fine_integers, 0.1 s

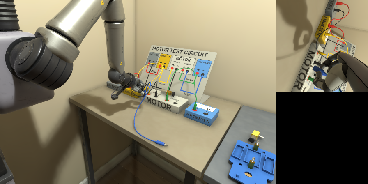R 491 -155 89, 51 -57 -65, 75 67 0, 2, tips 15 27 90, 16 47 92, 6 38 53, -9 36 47. Base. Camera -87 -581 404, 71 58 -39, 64 -77 1
49081,-15456,8908,9468,21112,-4379,218,1508,2749,9026,1555,4703,9193,566,3752,5304,-908,3598,4669,0,0,0

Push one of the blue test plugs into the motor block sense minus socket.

50679,-19217,9550,7018,20874,-3607,0,1604,3358,8745,1686,4034,8799,569,3755,5296,-911,3601,4662,-1,11,1
